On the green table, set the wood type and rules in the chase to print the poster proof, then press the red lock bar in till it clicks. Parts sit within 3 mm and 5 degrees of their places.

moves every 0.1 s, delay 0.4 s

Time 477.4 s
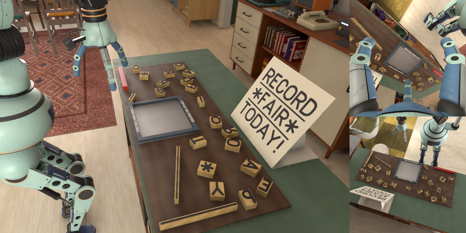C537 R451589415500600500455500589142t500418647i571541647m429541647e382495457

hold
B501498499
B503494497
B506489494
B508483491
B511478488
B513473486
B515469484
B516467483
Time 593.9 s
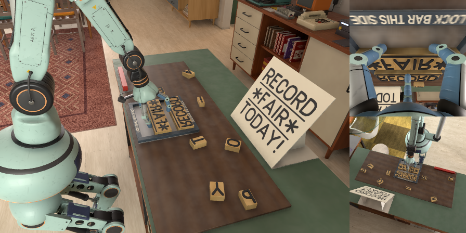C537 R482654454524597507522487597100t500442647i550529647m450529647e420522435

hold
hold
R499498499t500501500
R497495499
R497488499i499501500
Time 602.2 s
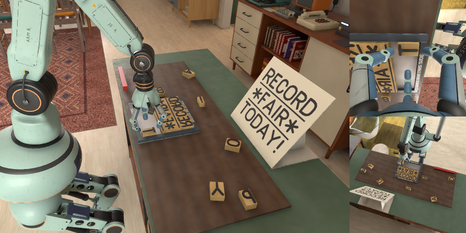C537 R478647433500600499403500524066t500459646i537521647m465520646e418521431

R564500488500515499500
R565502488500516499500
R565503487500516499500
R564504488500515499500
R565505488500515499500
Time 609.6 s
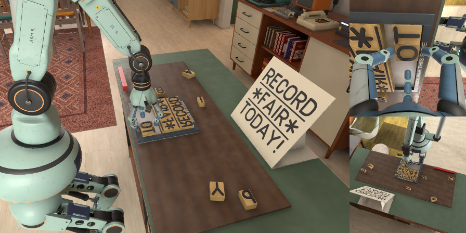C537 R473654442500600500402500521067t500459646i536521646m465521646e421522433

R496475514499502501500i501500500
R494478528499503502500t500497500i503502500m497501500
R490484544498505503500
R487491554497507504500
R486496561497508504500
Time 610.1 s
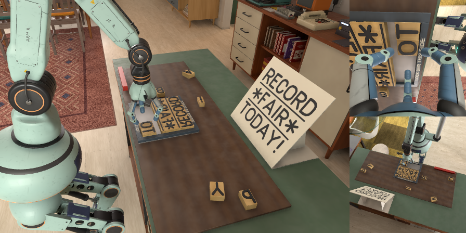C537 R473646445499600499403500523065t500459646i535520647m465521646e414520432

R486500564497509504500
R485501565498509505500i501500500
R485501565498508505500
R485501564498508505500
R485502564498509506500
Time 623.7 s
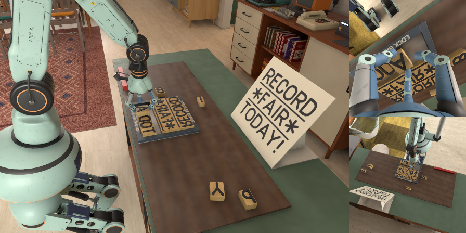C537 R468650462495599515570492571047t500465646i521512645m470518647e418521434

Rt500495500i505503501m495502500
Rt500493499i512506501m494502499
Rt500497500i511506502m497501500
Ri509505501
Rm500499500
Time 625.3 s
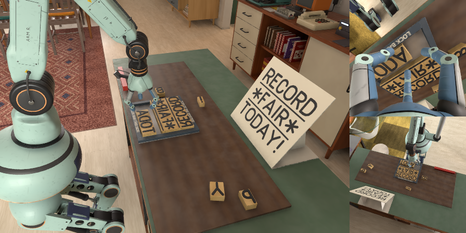C537 R470643458498599515577492563067t500458647i536520646m464521647e412519432

R533501450492546498500
R533502450492546499500
R534501449492547500500
R534501449492547501500
R534502449492547502500
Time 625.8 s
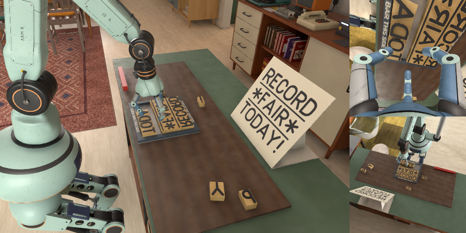C537 R486640433510600501599491491072t500456647i538522646m462522647e415520431

R534502449492547504500
R535502449493547505500
R535502448495547506500
R534504448496546506500
R534506448497546506500
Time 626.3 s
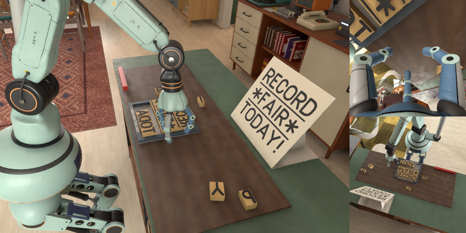C537 R503640405497599483558488419072t500456647i538522646m462522647e435528427

R532508450498544506500
R530511454500540506500
R522512466500530505500
R514512478500519503500
R507507490500509501500
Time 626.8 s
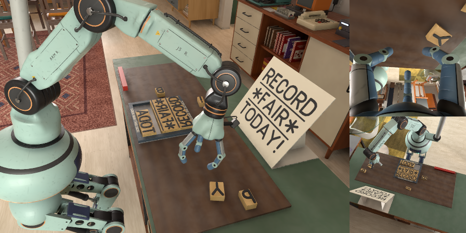C537 R521642378472596491477484404072t500456647i538522646m462522647e462551410

hold
hold
hold
R500501500
hold
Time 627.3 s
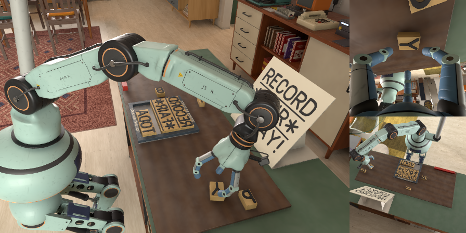C537 R528646367465594502448483416072t500456647i538522646m462522647e471570399

hold
R500501500
hold
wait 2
R499504498
R498509496
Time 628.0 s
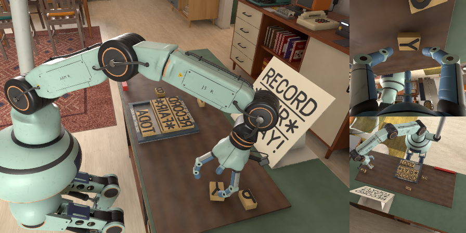C537 R528647367466594502448483416072t500456647i538522646m462522647e471570399

R499512496
R500513498m501500500
R500512500t500504499i495497499m505497499
R500510501t500505500i496498500m504498500
R500506500t500512500i490494500m510494500
R500503500t500511501i490494501m510494501
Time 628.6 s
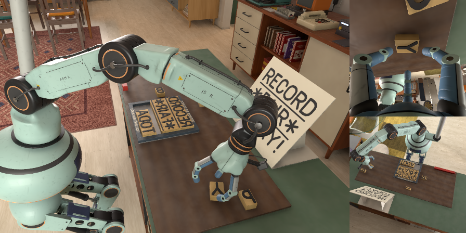C537 R527651366466594502448483416072t500456647i538522646m462522647e471572398

Rt500508500i494496500m506496500
Rt500501499i497497499m501499499
Rt500502498i495494497m502499498
R500498500
R500490500t500509498i492492497m506497498
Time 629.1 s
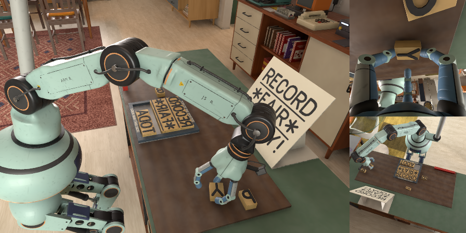C537 R527654366466594502448483416053t500465647i531519647m472516647e472572398

R499481501500499500500i494493498m505497499
R495476508500496500500
R490475517500491500500
R482480531500483500500i494491498
R474487542500477500500
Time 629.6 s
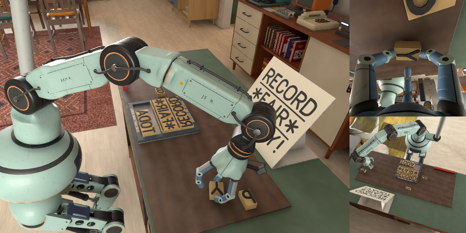C537 R527652366466594502448483416050t500464646i529518646m475514645e471572398

R469492551500473500500
R468496553500471500500
R467498555500470501500
R466499555500471501500
R466500555500471501500
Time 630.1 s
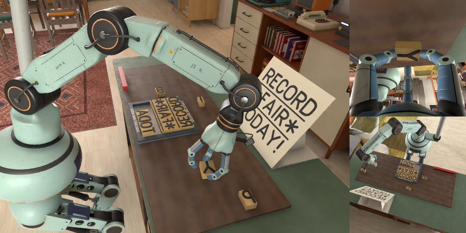C537 R518641381467594492475483405047t500466646i529520646m479512644e460548414

R466499555501470500500
R466499555501470500500i494490498
R465499555500470501500
R466500554500471501500
R466500555501471501500
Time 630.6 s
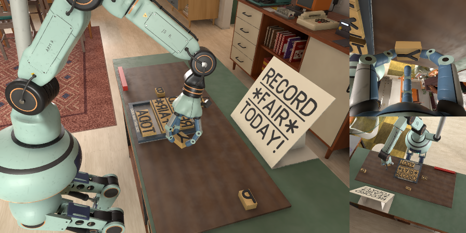C537 R500641410476594475529482406047t500466646i529520646m479512644e441531431

R467501553501471501500
R467503553501471501500
R469505550501473501500
R472507546501476501500
R479510535501482501500
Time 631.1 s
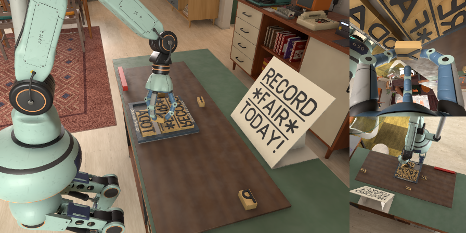C537 R482641440494594466576482437047t500466646i530519647m479512644e424524438

R486510523501488501500
R494506511501494501500
hold
R500500500
R500500500
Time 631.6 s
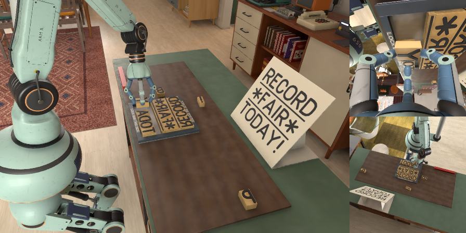C537 R468644463509594466596482476047t500466646i530519647m479512644e420523442

hold
hold
hold
R501499500
hold
hold
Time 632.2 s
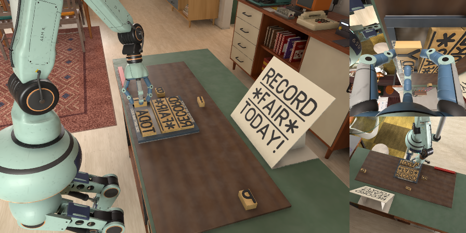C537 R467645465509594467596483479047t500466646i530519647m479512644e420523442

hold
R500508498501500499500
R501515496502500499500
R501515496
R501512497t500505499i495493498
R500507499t500502500i498497500
Rt500499500i501501500m499501500
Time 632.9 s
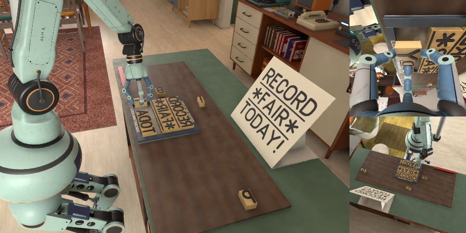C537 R467647464510594468596483479047t500466646i530519647m479512644e421523443

Rt500497500i503502500m497502500
Rt500495499i504502499m495503500
Rt500493500i506502500m489506502
Rt500496500i503500500m489506502
Rt500499500m491505502
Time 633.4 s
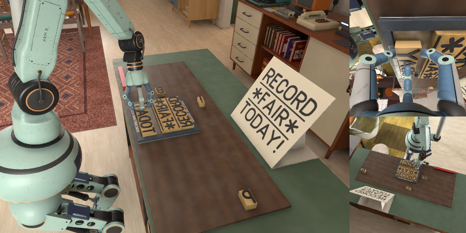C537 R467652463510594469596483479049t500464647i531520647m478512644e423524444

hold
hold
R500491500
R501481500500499500500
R508476502500495500500
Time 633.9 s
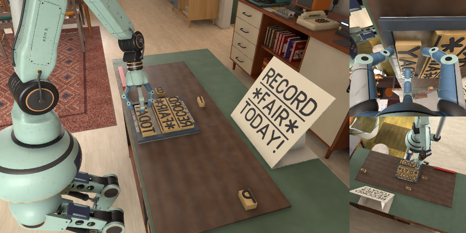C537 R467652463510594469596483479065t500459646i536521647m466519646e423524444

R517477505500489500500t500497500i502501500m497502500
R531483510500481500500
R543489513499473500500m497502500
R551495515499468500500
R555500516499466499500
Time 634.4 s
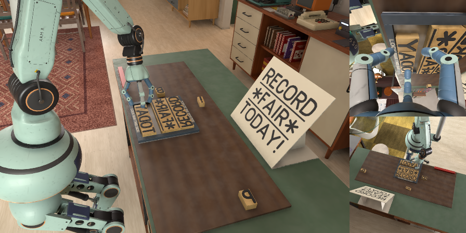C537 R470644464512595469597483484066t500459646i536521647m465520647e419522440

R556502517500465499500
R556502517500465499500
R556504517500465498500
R555506516500465498500
R554508515500466499500
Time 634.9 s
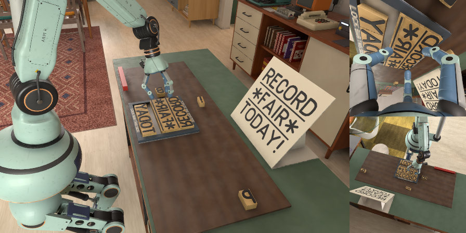C537 R495640472525594479592484537071t500456646i537522647m462522647e427526444

R549510514500470499500
R538511511500477498500
R525511508501485498500
R511506503501493499500
R504502501
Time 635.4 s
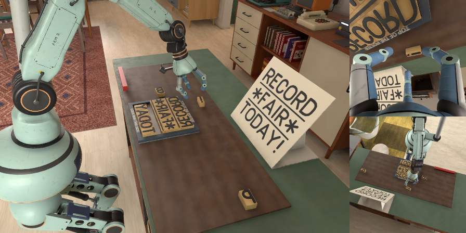C537 R525643481533595498552484584071t500456646i537522647m462522647e442536449

hold
hold
hold
hold
R498510500500499500500
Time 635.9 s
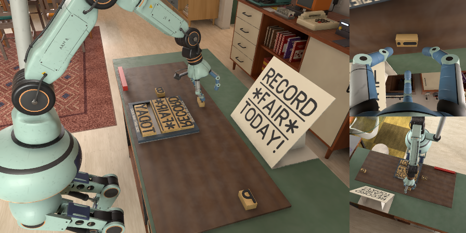C537 R534646484534594505535483592071t500456646i537522647m462522647e447540449

R498519499i500499500
R499519499t500504500i495497499m505497499
R500512500i496497500m504498500
Rt500512500i490494500m510494500
Rt500512500i490494500m510494500
R500500500t500508500i494497500m506496500
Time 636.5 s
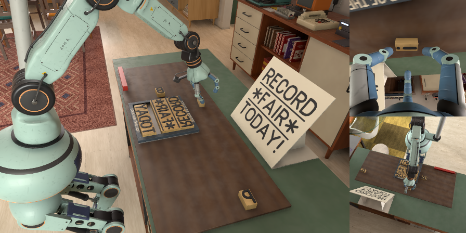C537 R534652484534594505534483592071t500456646i537522647m462522647e449542450

Rt500500499i496497498m501499499
Rt500502498i494493497m502499499
R500498500
R500490500t500509498i493492498m505497499
R499481500
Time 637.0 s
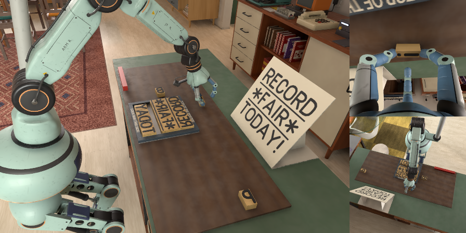C537 R534654484534594505534483592052t500465647i530520647m473515646e450542451

R491477499500505500500
R482476497500511500500
R467481495500519500500
R455487493500527500500t500507499i494490498
R448493492500532501500
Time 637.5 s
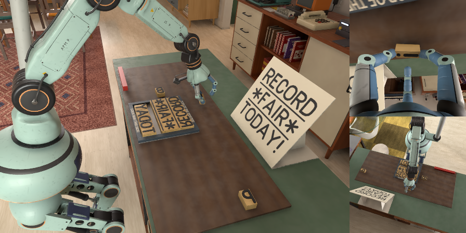C537 R533648483534594505535483592048t500465646i529519647m477513645e446539449

R445497492500534501500
R442499491500535501500
R442500491500535501500
R442502491500536501500
R444504491500535502500
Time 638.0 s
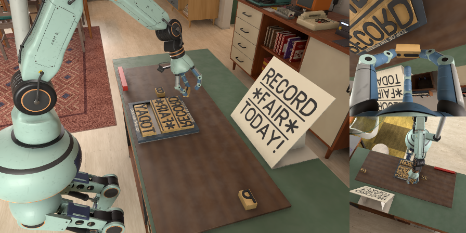C537 R511641480533594490572482567048t500465647i529519647m477513645e431529447

R447506491500533502500
R450508491499531502500
R462510493499523501500
R476510496500515501500
R488507498500508501500
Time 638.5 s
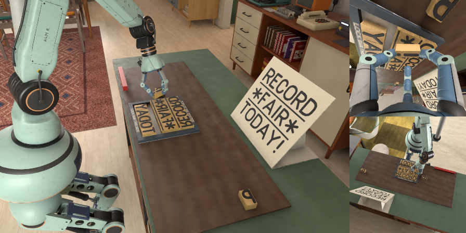C537 R480641475520594473598482510048t500465647i529519647m477513645e422524445

R496502500500503501500
hold
R500500500
R500501500
R500507500500500501500
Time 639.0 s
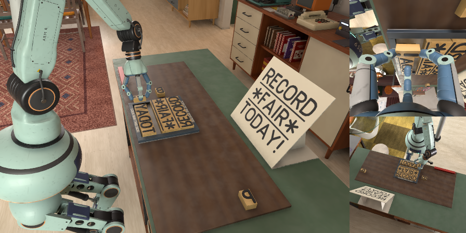C537 R465645472510594467596482480048t500465647i529519647m477513645e421524445

R499512500500500502500
R500509499
R501504497
R501502496501499500500
R500502498
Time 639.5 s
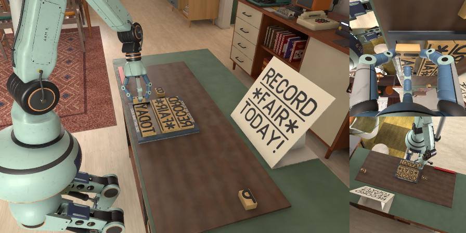C537 R465648472508594467597484479048t500465647i529519647m477513645e422525447

R500504500500500500500
R500506501
R500506501
R499505501
hold
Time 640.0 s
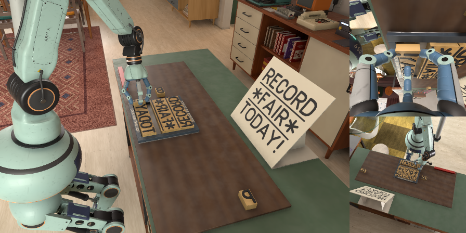C537 R465650471508594468597485480048t500465647i529519647m477513645e423525447

R500501500
hold
hold
Rt500505499i495493499
Rt500502500i499497500
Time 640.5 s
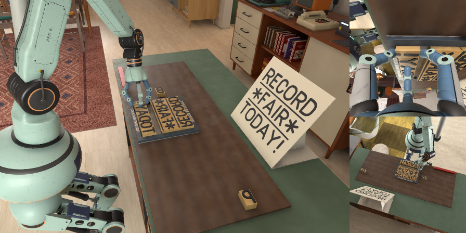C537 R465652471508594467597485480048t500465647i529519647m477513645e424526448

Rt500499500i501500500m499501500
Rt500497500i502501500m497502500
Rt500494500i504502499m495503500
Rt500492500i506502499m490506501
Rt500492499i504501499m490506501
hold
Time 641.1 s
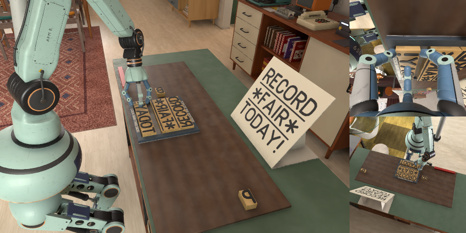C537 R465652471508594468597485480050t500464647i531520648m477513645e424526448

R500499500t500495500i500499500m496502501
R500491500m498501501
R499482501t500502501
R496476507501498500500t500504500
R493477516502496501500t500505500i496498500m504498500
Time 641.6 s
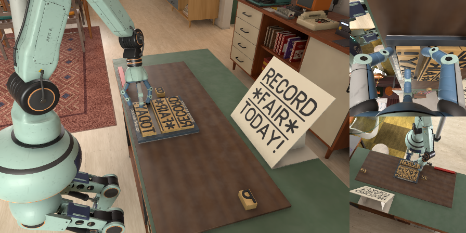C537 R465652471508594468597485480067t500456646i536521646m466520646e424526448

R488483530504493502500t500505500
R483491541506491502500t500505500i496498500m504498500
R479496549507489503500t500505500i497498500
R478500552508488504500t500501500m502499500
R478503553508487504500t500505499i493496498m507496498
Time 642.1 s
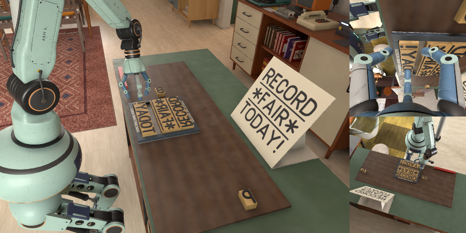C537 R463642476509595470598486484064t500458647i534520647m466520647e419523444

R478504554508487504500t500502500i498499500m502499500
R477505554508488505500t500506499i494497499m506497499
R478507554508488505500t500500501i503502501m497502501
R479509552508488505500
R481511547507489505500
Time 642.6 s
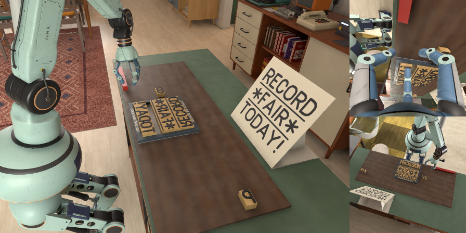C537 R452641504509598484600492504051t500464646i528516646m472516646e418525453

R486512535505492504500t500499500i502501500m498501500
R491512523504495503500
R495508512502497502500
hold
hold
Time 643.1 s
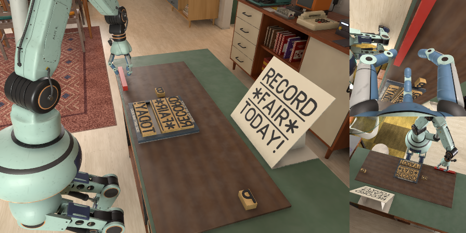C537 R440645531502600497597499524053t500465647i530518647m470517647e420531466

hold
R501510501
R501519502501499500500t500501500
R500519502t500507498i493496498m507496498
R500512501500500500500t500505500i496498500m504498500
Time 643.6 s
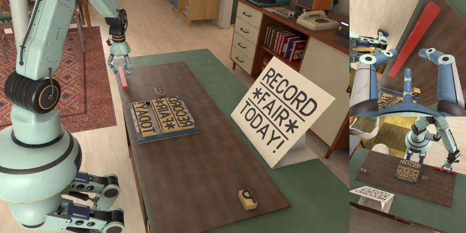C537 R438648535500600500596500528054t500465647i530518646m470518646e420532468

R500505500t500512500i491494500m509494500
Rt500510501i492495501m508495501
Rt500512500i491494500m509494500
R500500500t500499499i490494500m510494500
Rt500506497i495497497m505497497
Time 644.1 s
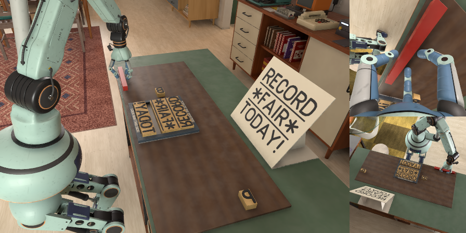C537 R439655536500600500596500529045t500470646i527516646m474516646e422535472

Rt500514493i487491492m513491492
Rt500524489i482488487m518488487
R500498500t500524488i482486487m518486487
R500490500t500523489i483486488m517486488
R500480499i487487490
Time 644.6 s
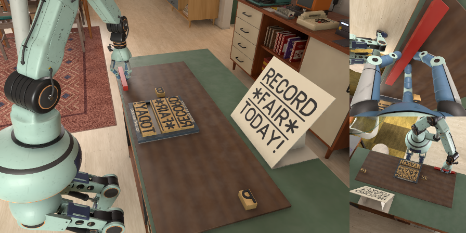C537 R439655536500600500596500529027t500475647i517510647m483510647e422535472

R502475491m512487490
R505476480
R510480465500500499500
R514486452500500498500
R516492442
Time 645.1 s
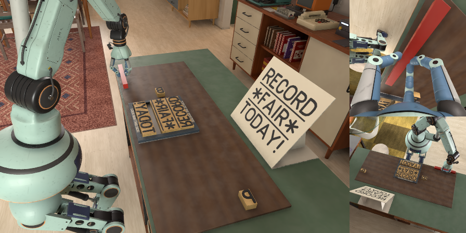C537 R439650535500600500596500529015t500478646i507510641m494510641e420532468

R517498439500500499500
R518500438500500498500
R518500437
R517499438499500498500
R517499437499501498500
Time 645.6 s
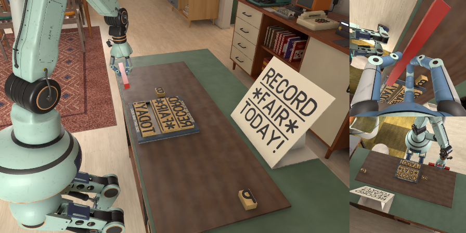C537 R445642512502600501596498529015t500478646i506511641m494511641e417523447

R517501438500501498500
R518503438499500498500
R517505440499500498500
R515507446499500498500
R512509459
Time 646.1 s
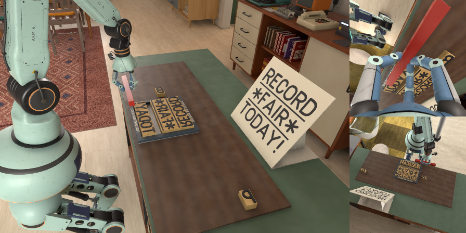C537 R455642478505600503596495528015t500478646i506511641m494511641e407518430

R508510472
R504506487
hold
hold
hold
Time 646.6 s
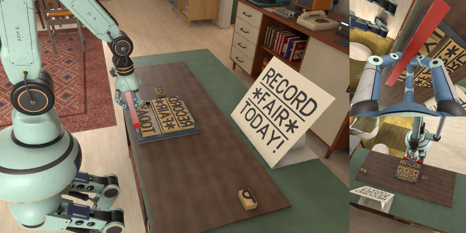C537 R462646451507600503596492528015t500479646i506511641m494511641e404517429

R501501500498500503500
R502502501497500507500
R502502501497500509500
R501502501498501509500
R500506500498501506500
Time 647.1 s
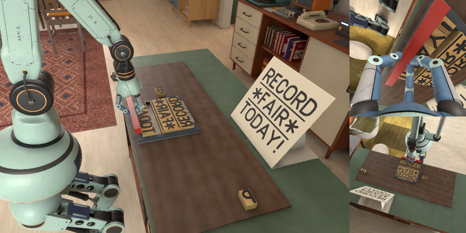C537 R463647449507600502596493528015t500479646i506511641m494511641e406518430

R501510500499500502500
R505508502
R510503503
R512499503
R511499503
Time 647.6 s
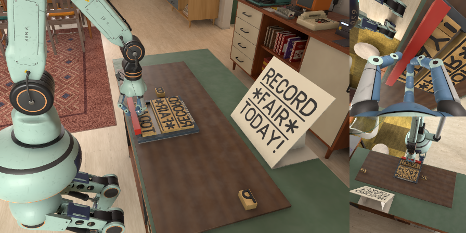C537 R463649449493600498596507527015t500479646i506511641m494511641e415520433

R509499503
R506500502
hold
R501499500
hold
